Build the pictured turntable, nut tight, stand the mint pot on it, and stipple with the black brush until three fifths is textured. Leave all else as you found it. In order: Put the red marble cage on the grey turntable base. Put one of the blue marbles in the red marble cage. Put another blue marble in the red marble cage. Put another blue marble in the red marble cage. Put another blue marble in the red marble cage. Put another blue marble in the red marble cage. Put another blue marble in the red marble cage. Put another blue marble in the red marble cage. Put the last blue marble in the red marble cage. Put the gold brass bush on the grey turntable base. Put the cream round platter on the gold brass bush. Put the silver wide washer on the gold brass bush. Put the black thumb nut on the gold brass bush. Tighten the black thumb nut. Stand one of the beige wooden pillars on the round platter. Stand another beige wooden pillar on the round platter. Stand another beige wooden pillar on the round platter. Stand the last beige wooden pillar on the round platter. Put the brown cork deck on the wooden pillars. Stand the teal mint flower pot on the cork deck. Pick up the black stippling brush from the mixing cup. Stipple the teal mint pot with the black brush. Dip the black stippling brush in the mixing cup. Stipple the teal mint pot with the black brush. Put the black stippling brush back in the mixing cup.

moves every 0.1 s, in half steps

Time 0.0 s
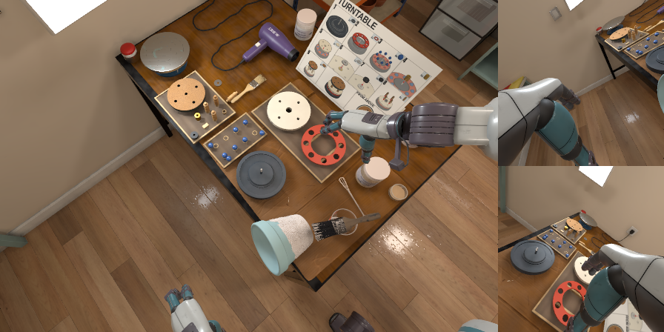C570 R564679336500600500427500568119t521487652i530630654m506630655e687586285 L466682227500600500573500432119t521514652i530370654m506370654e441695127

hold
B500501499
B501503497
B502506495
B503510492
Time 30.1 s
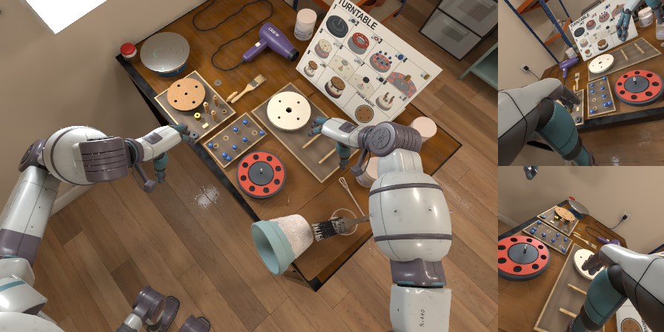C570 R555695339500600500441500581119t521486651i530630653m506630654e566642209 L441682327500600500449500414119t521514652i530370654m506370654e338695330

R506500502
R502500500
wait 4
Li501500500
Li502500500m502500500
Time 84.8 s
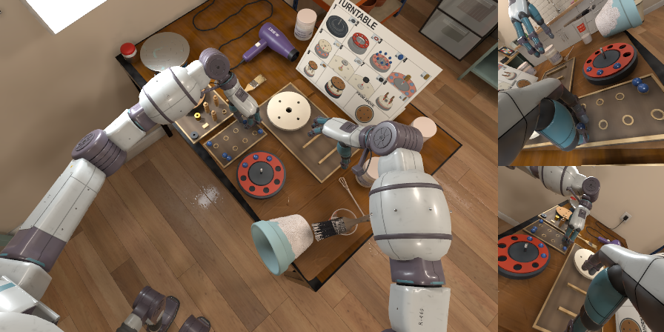C570 R556695340500600500440500580119t521486651i530630653m506630654e566643209 L490726381500600500414500551013t521459653i534428655m509423654e382689334

Lt500498500i500501500m500502500
Lt501495498i499501499m500504499
Lm500503499
Lt501494498i500502499m500503499
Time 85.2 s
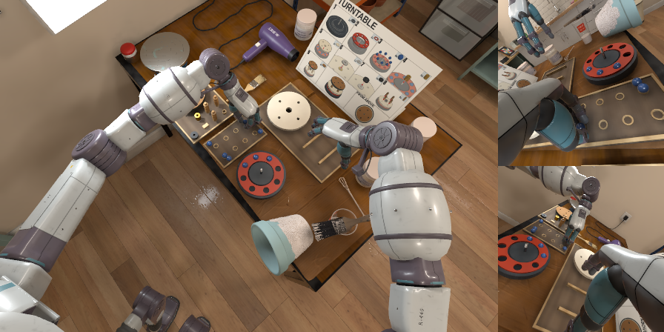C570 R556695340500600500440500580119t521486651i530630653m506630654e566643209 L490726381500600500414500551011t522458653i533428654m509424654e382689334

Lt500495499
Lt500496500
Lt500497500i500501500
L502498500
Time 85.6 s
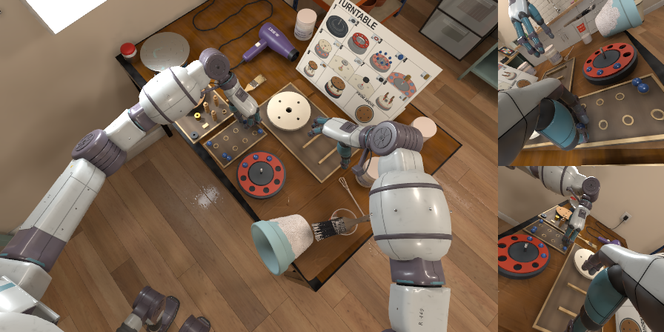C570 R556695340500600500440500580119t521486651i530630653m506630654e566643209 L490726381500600500414500551011t522458653i534429654m509424655e382689334

L502496500
L502492502
L500488502
L500488500
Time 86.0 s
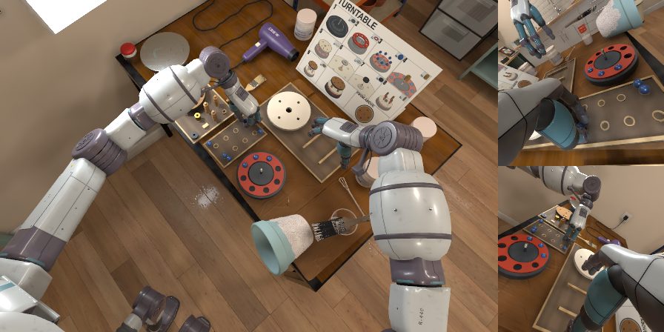C570 R556695340500600500440500580119t521486651i530630653m506630654e566643209 L490724381500600500414500551011t522458653i534429655m509424655e382688334

L500490500
L500494500
hold
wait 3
L500492500e494492504
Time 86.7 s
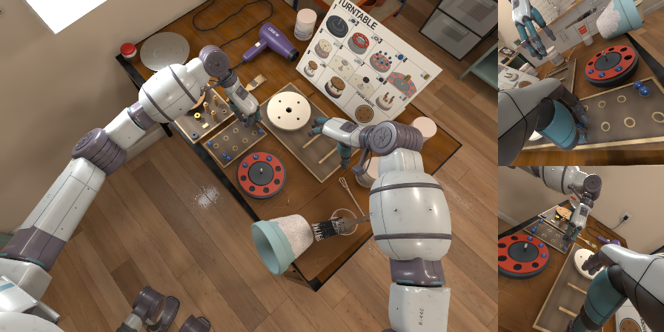C570 R556695340500600500440500580119t521486651i530630653m506630654e566643209 L490723381500600500414500551011t522458653i534429655m509424655e382688334

L500482498
L502470494
L506466488
L515476474500496500500
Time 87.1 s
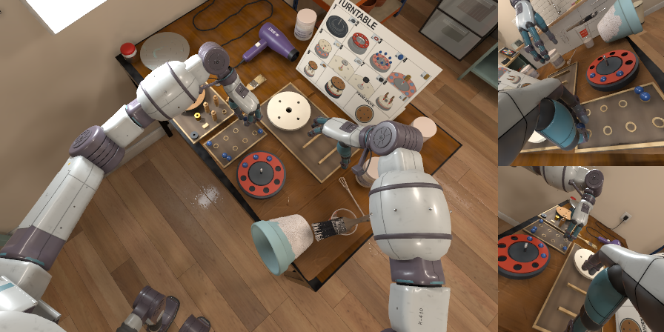C570 R556695340500600500440500580119t521486651i530630653m506630654e566643209 L490719380500600500414500551011t522458653i534429655m509424655e381685335

L525488459500492500500
L535498445500490500500
L537498441500488500500
L538498437500488498500t500496499
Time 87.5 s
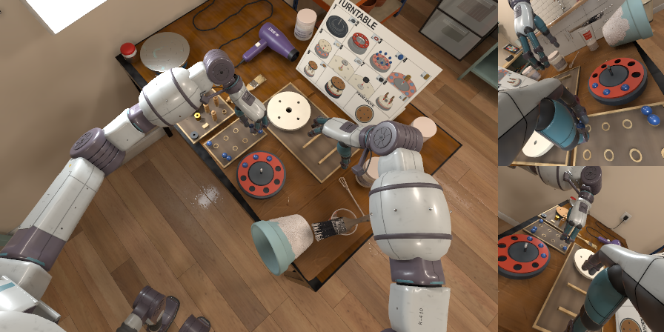C570 R556695340500600500440500580119t521486651i530630653m506630654e566643209 L497716370499600500411499546011t522458653i534429654m509424655e381688334

L538500437500488498500e498514494
L538502437498488500500t500495498i499502499
L538500437498488500500
L538500435500488498500m500504499
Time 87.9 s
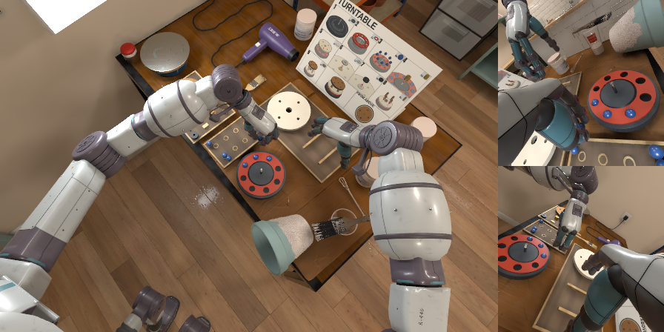C570 R556695340500600500440500580119t521486651i530630653m506630654e566643209 L504716357499600500407500538010t522457653i534429654m509424655e381691333

L536498435500488498500
L536498435500490500500
L536498437500490500500
L537500441500490500500e516506496
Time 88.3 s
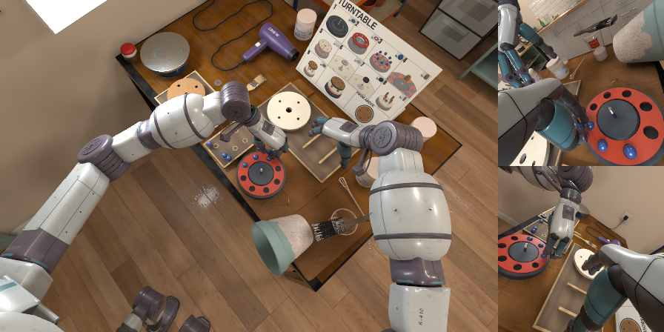C570 R556695340500600500440500580119t521486651i530630653m506630654e566643209 L511716346499600500405499531010t522458653i533429654m509424655e384694331

L535500445500490498500
L531500453500490498500
L527502459500492498500
L517510476
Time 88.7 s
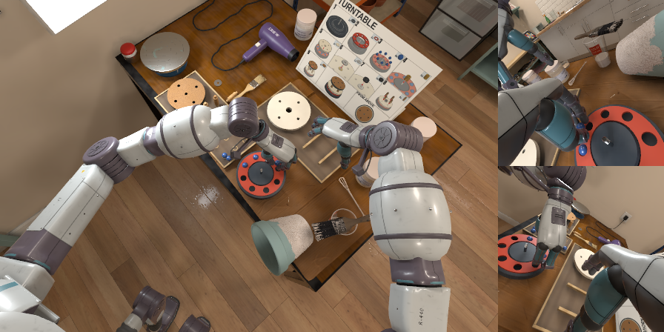C570 R556695340500600500440500580119t521486651i530630653m506630654e566643209 L518716335500600500403500524010t522458653i533429654m509424655e387695330

L508516486498498500500
L502516496
L502510498
L500506500
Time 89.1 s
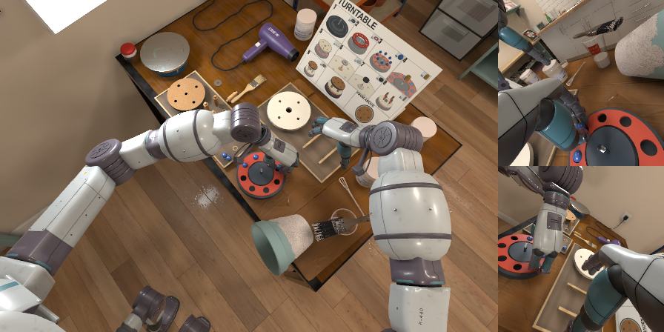C570 R556695340500600500440500580119t521486651i530630653m506630654e566643209 L519719333500600499403500523010t522458653i533429654m509424655e388697329

hold
hold
Lt499496499i500501500
hold
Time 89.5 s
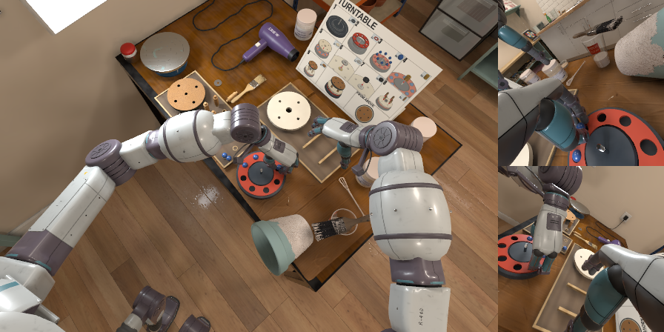C570 R556695340500600500440500580119t521486651i530630653m506630654e566643209 L519719333500600499403500523010t522458653i534429654m509424655e388697329

hold
hold
Lt499497500i499500500
hold
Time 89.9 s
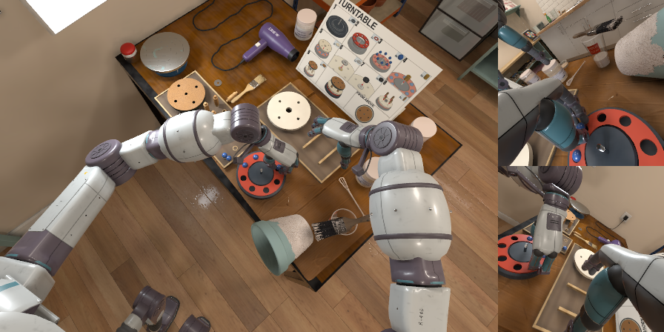C570 R556695340500600500440500580119t521486651i530630653m506630654e566643209 L519719333500600499403500523011t521458653i534429654m509424655e388697329

Lt500497499i500499500m500503499
Lt500498499i501500500m500501500
Lt500500499m500499500
hold
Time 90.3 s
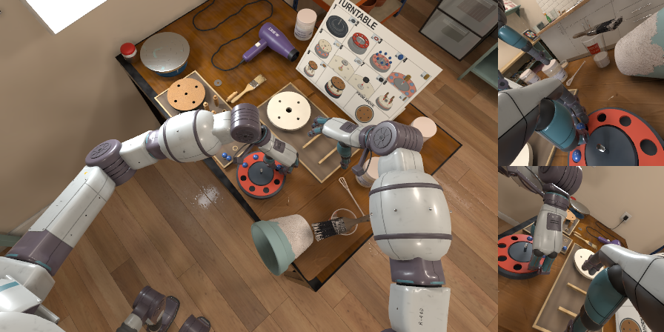C570 R556695340500600500440500580119t521486651i530630653m506630654e566643209 L519719333500600499403500523012t521459653i534429654m509423655e388697329

Lt500501500i500499500m500499500
Lt500501500i500498500m500499500
Lt500503500i500497500m500497500
Lt500506500i500492500m500494500
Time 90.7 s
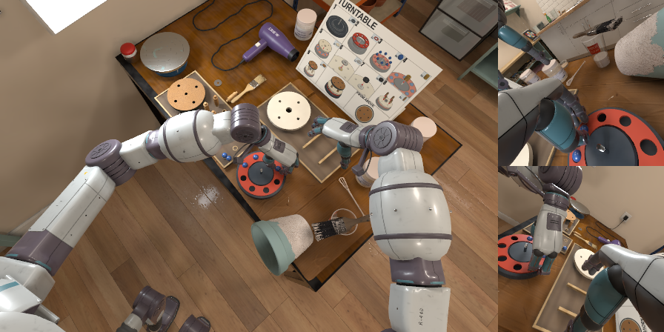C570 R556695340500600500440500580119t521486651i530630653m506630654e566643209 L519719333500600499403500523015t521460653i534427654m509422655e388697329

Li500492500
Li500493500m500498499
hold
hold
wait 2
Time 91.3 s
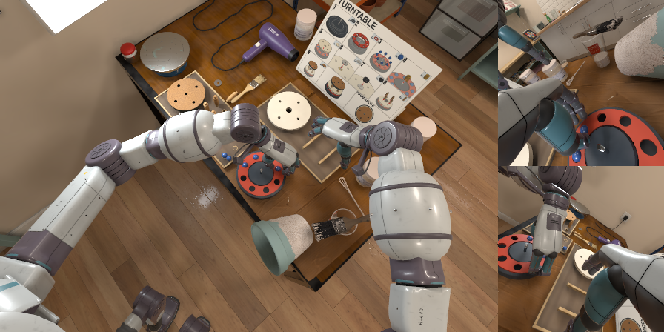C570 R556695340500600500440500580119t521486651i530630653m506630654e566643209 L519719333500600499403500523026t521465653i534418654m509418654e388697329

L500494500
L500484502
L500474504
L496470510500502500500
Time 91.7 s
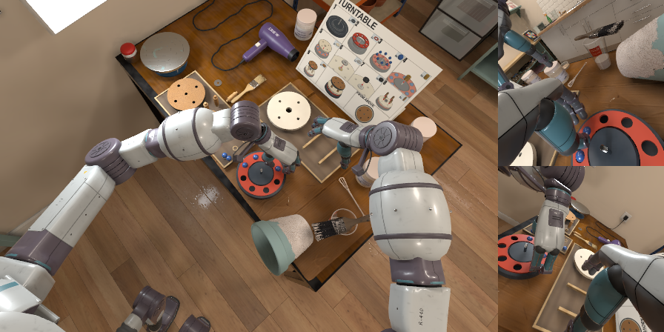C570 R556695340500600500440500580119t521486651i530630653m506630654e566643209 L519716333500600499403500523026t521466653i534418654m509418654e388696330

L489478522500508498500
L483490538500514496500t500499500i500501500m500501500
L477500555498518494500t501497500i499501500
L476500563496518494500t500499500i500501500
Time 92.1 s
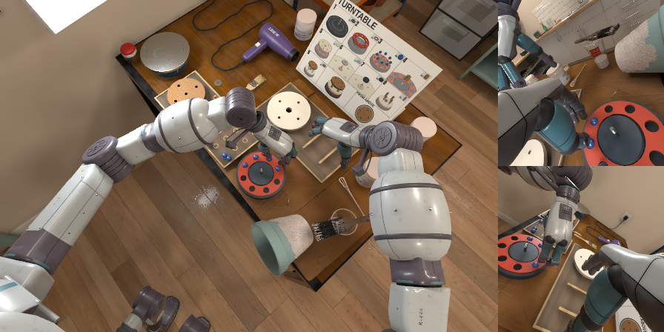C570 R556695340500600500440500580119t521486651i530630653m506630654e566643209 L516714340503600499405503531025t521465653i534419654m509419654e387694331

L474498567496520494500t500497500i500501500m500501500
L472498565498520496500t501493498i500503499m500503499e496484506
L472498565498520496500t500499500i499500500m499500500
L474500563498520494500t500497500i499502500m500502500
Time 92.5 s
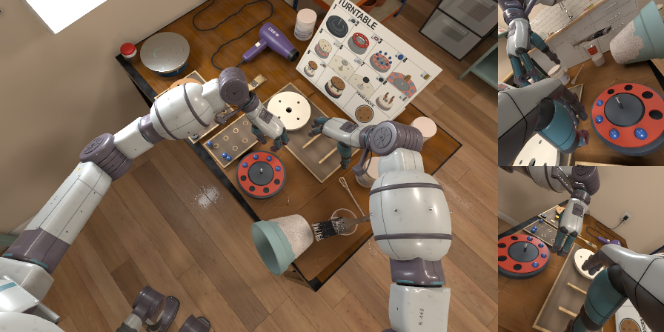C570 R556695340501600500440500580119t521486651i530630653m506630654e566643209 L510713354507600496411508545019t522460652i533421654m509421654e386692332

L476502563498520494500t499504501i500499501m500500501
L476502563498518496500t499500500
L477500561498518496500t500503500i501500500
L479502557498518496500
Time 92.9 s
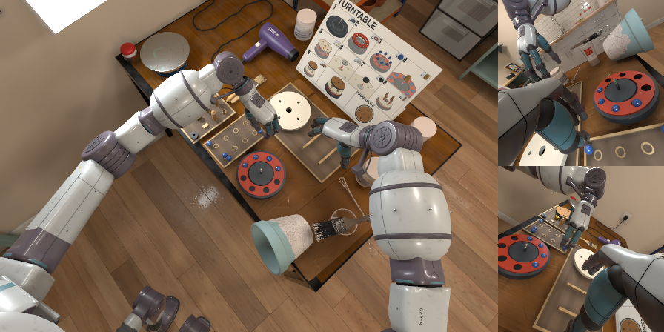C570 R556695340501600500440500580119t521486651i530630653m506630654e566643209 L506713365510599493417512555020t521462653i534420655m509421654e389689332

L483512544498514496500i500501500
L489522530500510498500
L494528514
L498526504
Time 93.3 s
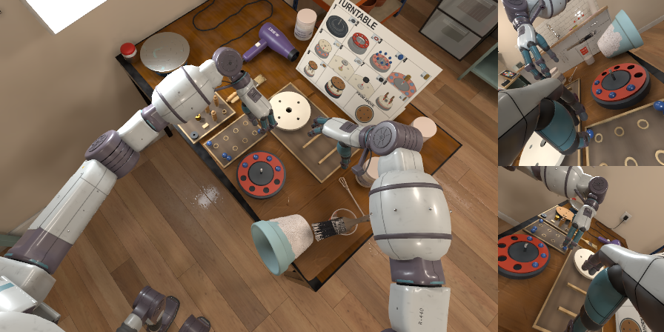C570 R556695340501600500440500580119t521486651i530630653m506630654e566643209 L504718372511599491422514561022t521463653i534421655m509421655e393687332

L500522498
L500514498
hold
hold
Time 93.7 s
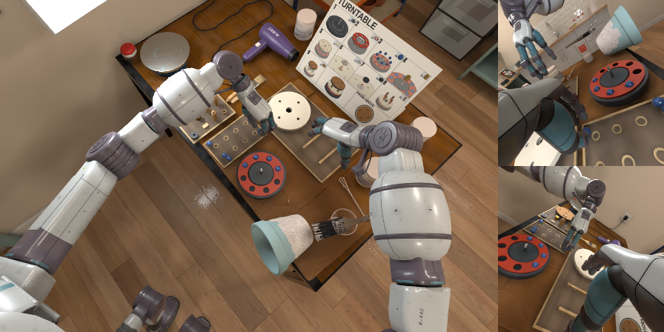C570 R556695340500600500440500580119t521486651i530630653m506630654e566643209 L504720372511599492422514561022t521463653i534421655m509421655e392689331

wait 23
L500504500
L500508500
L500512500
L500512500e498500500
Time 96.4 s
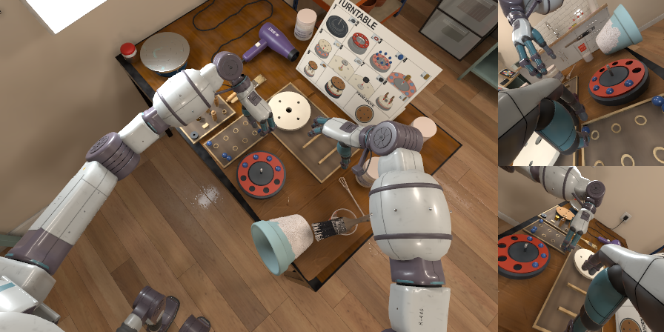C570 R556695340500600500440500580119t521486651i530630653m506630654e566643209 L504721372511599492422514561022t521463653i534421655m509421655e392689331

L500516500
L500516500
L500518498
L500512500
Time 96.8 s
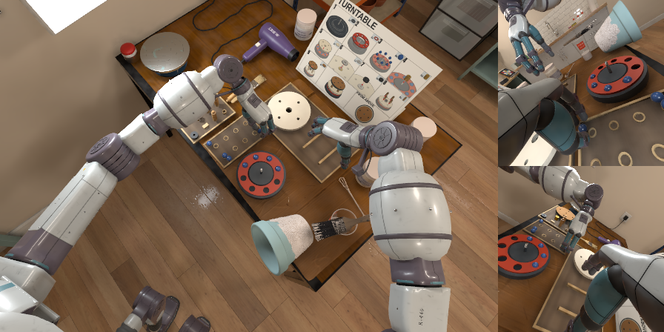C570 R556695340500600500440500580119t521486651i530630653m506630654e566643209 L504725372511599492422514561022t521463653i534421655m509421655e392690331

L500508500
L500508500t500500501i500502500m500502500
Lt500497501i500505500m500505500
Li500506500m500505500
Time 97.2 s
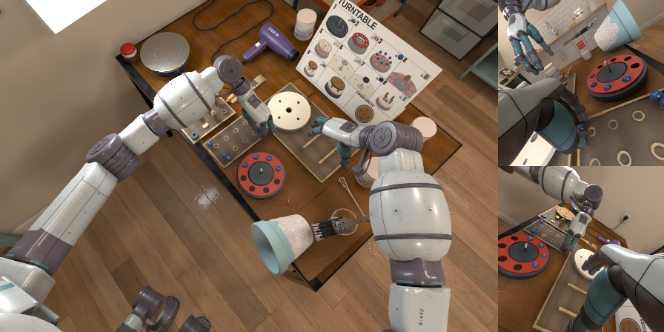C570 R556695339501600500440500580119t521486651i530630653m506630654e566643209 L503725372511599492422514561020t522462653i534422655m509422655e392690331

Lt500496500i500506500m500505500
Lt500495500i500506500m500505500
Lt500494500i500506500m500505500
Lt500499500i500501500m500501500
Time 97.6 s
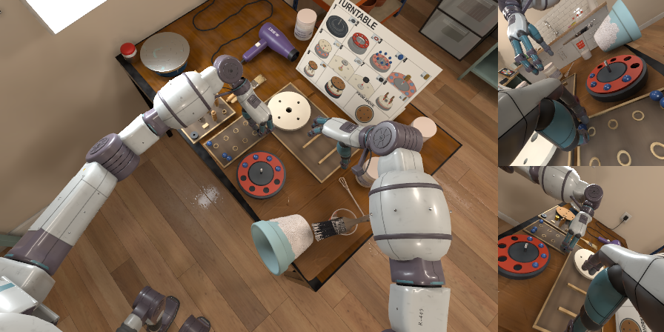C570 R556695339501600500440500580119t521486651i530630653m506630654e566643209 L503725372511599492422513561010t521460654i534429655m509428655e392690331

Lt500495499i499502499m500501499
Lt500495498
Lt500492498i499504499m500504499
hold
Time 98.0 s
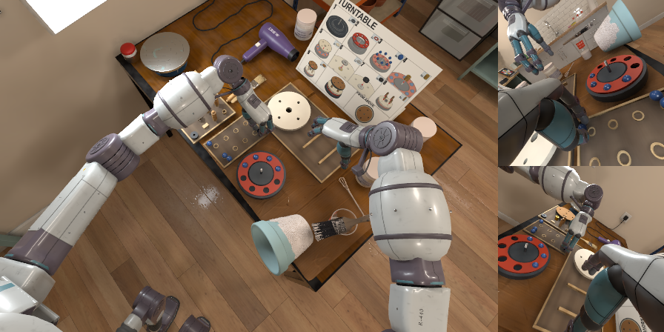C570 R556695339501600500440500580119t521486651i530630653m506630654e566643209 L503725372511599492422513561010t521459654i533429655m509428655e392690331

hold
hold
L500504500
L500502500
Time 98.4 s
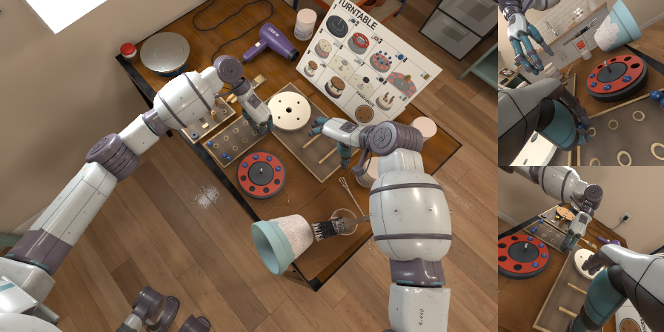C570 R556695339501600500440500580119t521486651i530630653m506630654e566643209 L503725372511599492422514561009t521459654i533430655m509429655e392690331

L502496500
L500492498
L500488500
L500490500
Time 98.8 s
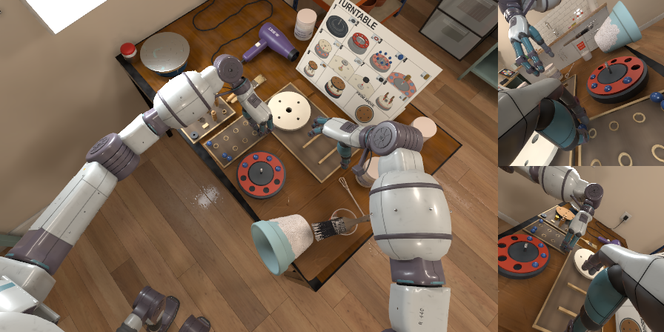C570 R556695340500600500440500580119t521486651i530630653m506630654e566643209 L504724372511599492422514561009t521459654i534430655m509428655e392690331

hold
hold
hold
hold
L498500500500496500500
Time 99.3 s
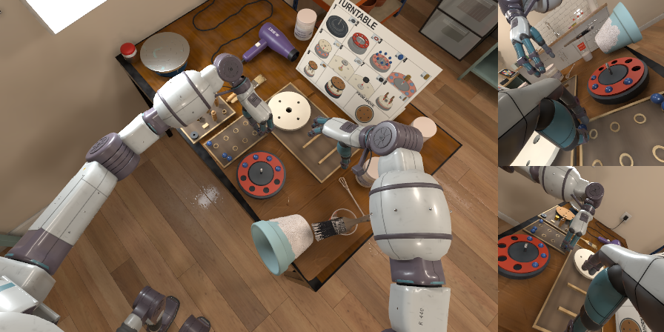C570 R556695340500600500440500580119t521486651i530630653m506630654e566643209 L504723372511599492422514561009t521459654i534430655m509428655e392690331

L496500498500492502500
L492500494500486502500
L490498492500482504500
L486498490500476504500
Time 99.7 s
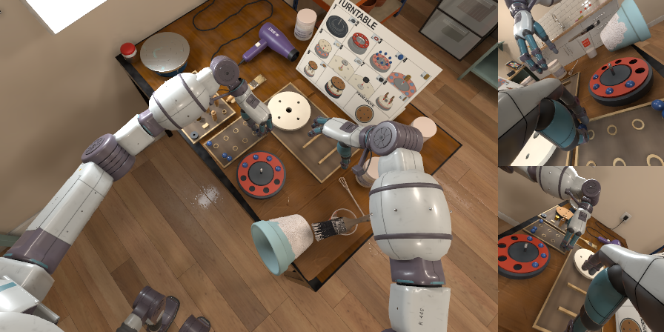C570 R556695340500600500440500580119t521486651i530630653m506630654e566643209 L502723371510599493417512554009t521459654i534430655m509428655e387692331

L484498488502472504500e444516505
L480502484502470504500
L480500486502468504500
L482500484500468504500
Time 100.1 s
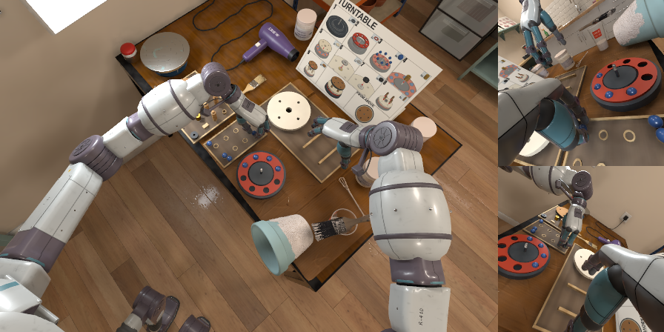C570 R556695340500600500440500580119t521486651i530630653m506630654e566643209 L499723368508600496407508536009t521459654i534430655m509428655e376695332

L482500486500468506500
L482500486500468506500
L480500484502466504500
L480500484502466504500e454502501
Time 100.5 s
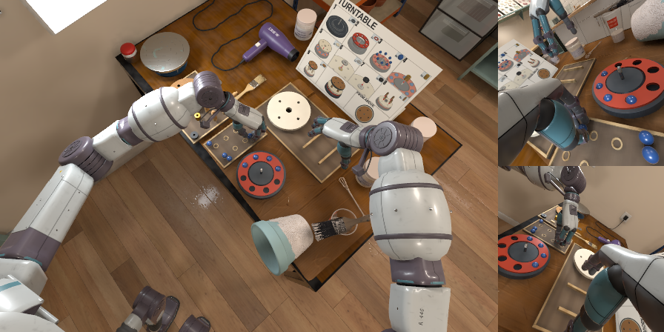C570 R556695340500600500440500580119t521486651i530630653m506630654e566643209 L495723366504600498401504514009t521459654i534430655m509428655e367697332

L482498484502468504500t501493499i500503499m499504498
L484498488500472506500
L486504488500476504500
L490506492500482504500t500495498i499503499m500503499
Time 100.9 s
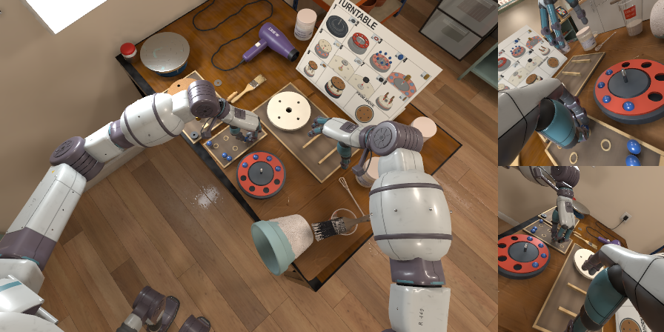C570 R556695340500600500440500580119t521486651i530630653m506630654e566643209 L491723363501600500400501491003t522455653i534432655m509431654e360697332

L494510494500490502500
L500512496500496502500
L500512498t500498500
Lt500499500i501500500m500501500
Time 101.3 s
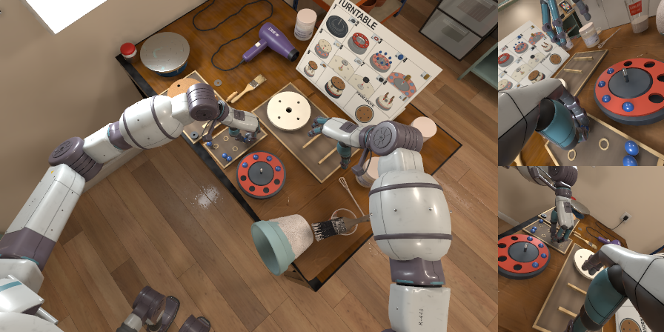C570 R556695340500600500440500580119t521486651i530630653m506630654e566643209 L490723363500600500401500488002t521455653i533434654m509431654e359697332

Lt501500500i500499500m500499500
Lt501500500i500498500
Lt501501500i500498500m500498500
Lt501501500i500497501
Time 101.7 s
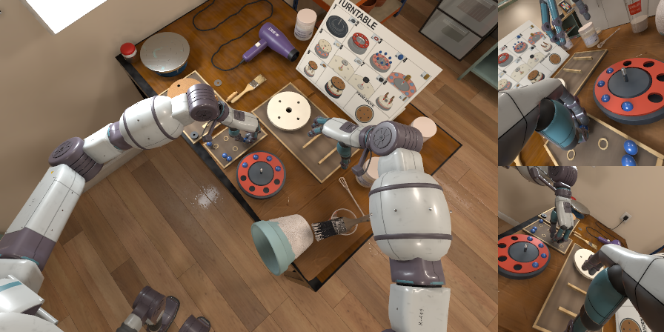C570 R556695339500600500440500580119t521486651i530630653m506630654e566643209 L490724362500600500401500488006t521457653i533432654m509429654e359698332

L502508500500500500500t501503500i500496501m500497500
Lt501507500i500490501m500492500
L500504500t500509500i500487500m500490500
Lt500508500i500490500m500493500
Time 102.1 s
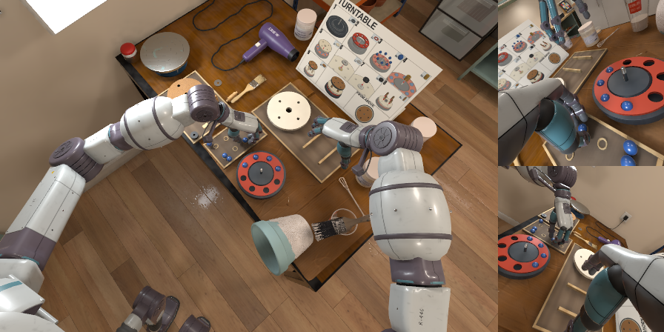C570 R556695340500600500440500580119t521486651i530630653m506630654e566643209 L490725362500600500401500488023t522464653i533421655m509421654e359698332

Lt499502500i500497500m500498500
Lt500498500
Li500502500
Lt500498500
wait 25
L500502500
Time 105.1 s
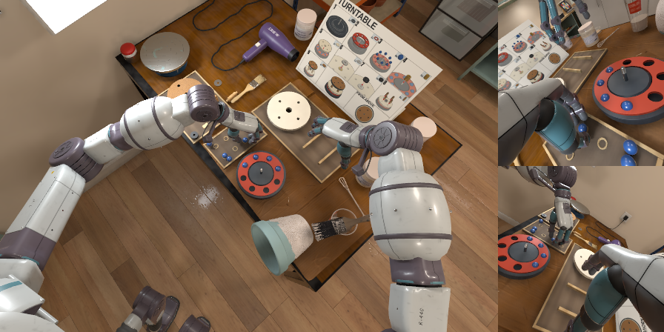C570 R556695340500600500440500580119t521486651i530630653m506630654e566643209 L490725362500600500401500488023t522464653i533420655m509420654e359698332

L498506500
L496508500
L496506500
L498504502
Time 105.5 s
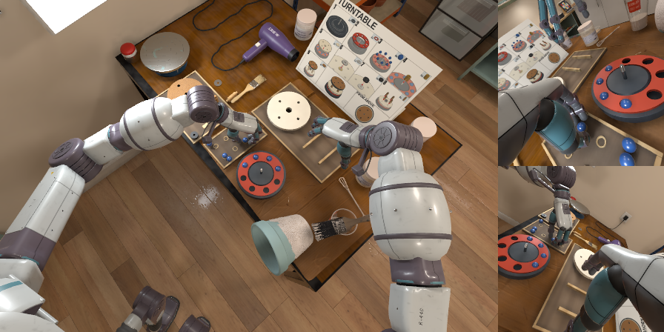C570 R556695340500600500440500580119t521486651i530630653m506630654e566643209 L490726362500600500401500488022t522463653i533420655m509420654e358699331

Lt500499500i500502500m500501500
Lt500496500i500506500m500505500
hold
Lt499495500i500506500m500505500
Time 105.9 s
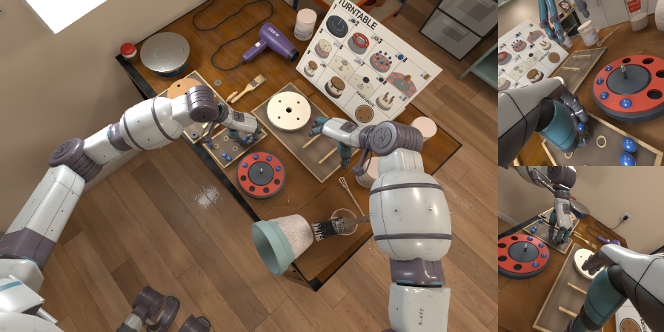C570 R556695340500600500440500580119t521486651i530630653m506630654e566643209 L490726362500600500401500488016t522461653i533425655m509424654e358699331

Lt499495500i500506500m500505500
Li500501500m500505500
L500504500t500499500i500502499m501500500
Lt500495499i500503499m500501499
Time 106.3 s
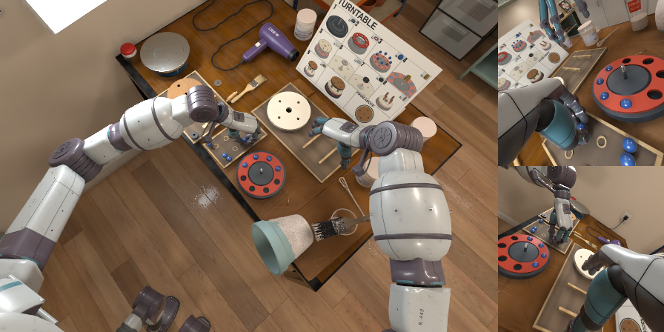C570 R556695339500600500440500580119t521486651i530630653m506630654e566643209 L490725362500600500401500488012t521459654i534427655m509426655e359699331

Lt501495498
Li499504499
L500500500m500502499
L500496500
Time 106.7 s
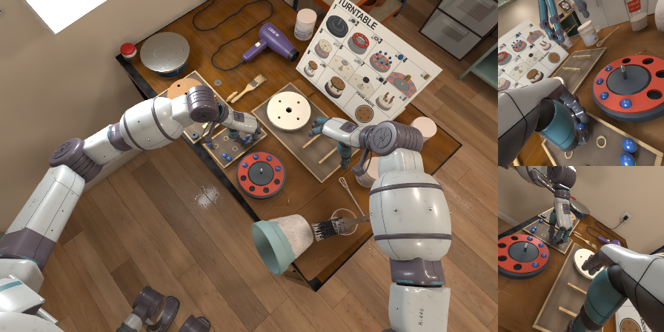C570 R556695340500600500440500580119t521486651i530630653m506630654e566643209 L490725362500600500401500488011t521459653i534428655m509426654e359699331

L500492500
L500488500
L500488500
L500492500
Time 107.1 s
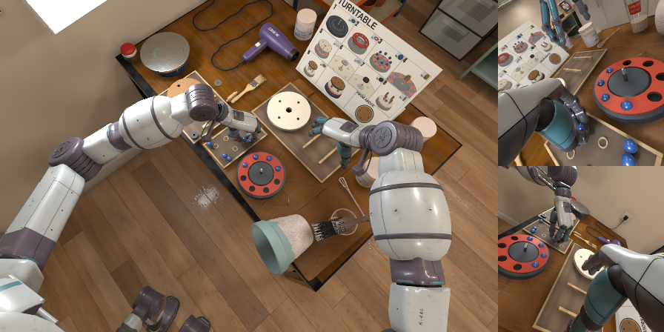C570 R556695340500600500440500580119t521486651i530630653m506630654e566643209 L490723362500600500401500488011t522459653i534428655m509427654e359698332

hold
L500500500
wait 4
L500492500
L500482500
